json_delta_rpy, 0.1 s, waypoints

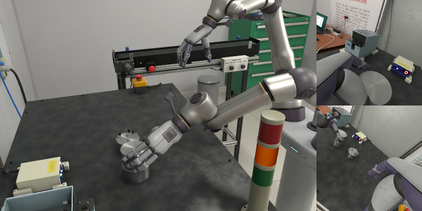R 515 -148 258, 0 0 -100, 99 13 0, 106, tips 16 -12 136, 28 115 137, 6 116 138, -18 116 134. L 828 193 98, 61 -44 -66, -58 -81 0, 106, tips 17 12 136, 28 -115 137, 6 -116 138, -18 -116 134. Camera 909 943 633, -18 -88 -45, -98 22 -3

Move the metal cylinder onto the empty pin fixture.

{"right": {"position": {"x": -0.1, "y": -0.1, "z": 0.0}}, "left": {"position": {"x": 3.6, "y": -2.7, "z": -8.3}, "rotation": {"roll": -0.1, "pitch": -0.1, "yaw": 0.0}, "thumb": {"thumb_x": 0.0, "thumb_y": -0.1, "thumb_z": 0.0}, "middle": {"middle_x": 0.0, "middle_y": 0.1, "middle_z": 0.0}}}
